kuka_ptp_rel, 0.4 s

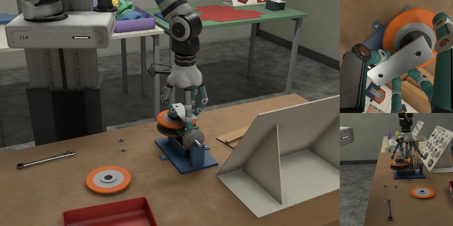R joints -55 42 99 0 38 -58, 373 457 138, 0 1 -100, -39 92 1, 44, tips 0 -31 146, 89 -29 145, 17 24 146, -17 24 146, -95 -31 143. Torso joints 861. Camera 1439 381 664, -89 3 -45, 3 100 1

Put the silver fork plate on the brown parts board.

PTP_REL {A1 -0.05, A2 -0.20, A3 0.10, A4 0.00, A5 0.11, A6 0.05}
GRIP(29.1)
SET_middle({middle_x 1.0, middle_y -1.0, middle_z -0.6})
